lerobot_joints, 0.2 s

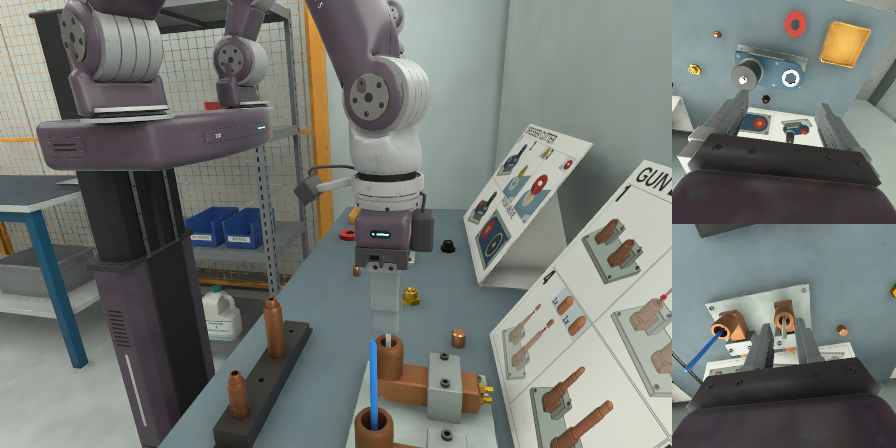R joints 18 48 19 86 0 27 -19, 470 -324 127, 0 0 -100, -1 100 0, 32. L joints 4 17 17 111 0 34 -4, 412 209 282, 1 0 -100, 0 100 0, 94. Torso joints 880. Base. Camera 516 -682 350, -25 91 -32, 97 25 -5
{"right_j1.pos": 18.4, "right_j2.pos": 48.3, "right_j3.pos": 19.1, "right_j4.pos": 86.0, "right_j5.pos": 0.3, "right_j6.pos": 26.6, "right_j7.pos": -19.0, "right_grip.pos": 34, "left_j1.pos": 3.5, "left_j2.pos": 16.7, "left_j3.pos": 17.5, "left_j4.pos": 110.8, "left_j5.pos": 0.3, "left_j6.pos": 34.4, "left_j7.pos": -3.9, "left_grip.pos": 100, "t1.pos": 880.4, "forward.pos": 0.0, "left.pos": 0.0, "turn_left.pos": 0.0}

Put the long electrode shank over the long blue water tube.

{"right_j1.pos": 18.8, "right_j2.pos": 41.6, "right_j3.pos": 20.9, "right_j4.pos": 92.8, "right_j5.pos": 0.3, "right_j6.pos": 24.8, "right_j7.pos": -19.5, "right_grip.pos": 34, "left_j1.pos": 3.6, "left_j2.pos": 16.6, "left_j3.pos": 17.5, "left_j4.pos": 110.9, "left_j5.pos": 0.3, "left_j6.pos": 34.4, "left_j7.pos": -3.9, "left_grip.pos": 100, "t1.pos": 880.4, "forward.pos": 0.0, "left.pos": 0.0, "turn_left.pos": 0.0}
